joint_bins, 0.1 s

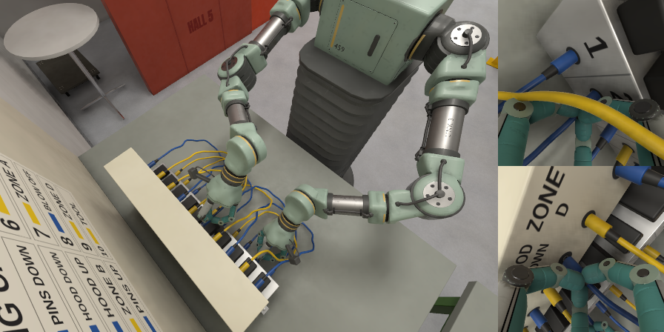R joints 74 0 -70 62 60 -92 -94, 722 28 191, 64 0 -77, -77 0 -64, 1, tips 0 -5 129, 10 4 135, -10 4 135. L joints 70 32 -96 85 51 -65 -88, 675 184 55, 65 0 -76, 76 0 65, 1, tips 0 6 129, 9 -3 135, -10 -3 135. Torso joints 464. Base. Camera 761 253 839, -31 -36 -88, -71 70 -3

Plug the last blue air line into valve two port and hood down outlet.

128 127 128 125 128 130 126 3 128 128 128 128 128 128 128 127 127 128 128 128 128 128 128 128 1 128 128 128 128 128 128 128 128 128 128 128 128 128
